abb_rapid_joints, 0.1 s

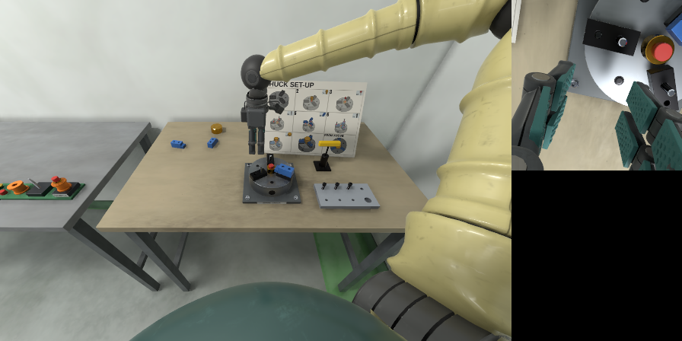R joints 144 43 40 118 -59 -69 -14, 626 -224 136, -1 0 -100, -91 41 1, 50. Torso joints 530. Base. Head -21 44. Camera 127 -30 523, 67 -26 -69, -36 -93 0
MoveAbsJ [144.5,43.3,39.6,118.1,-58.7,-69.3,-14.1], vmax, fine, tool0;
g_MoveTo 50.0;
Set_torso [529.9];
Set_base [0.0,0.0,0.0];
Set_head [-20.8,43.8];

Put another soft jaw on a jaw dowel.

MoveAbsJ [138.7,40.0,44.1,111.7,-59.1,-69.9,-28.5], vmax, fine, tool0;
Set_base [0.1,0.0,0.0];
Set_head [-20.7,43.8];
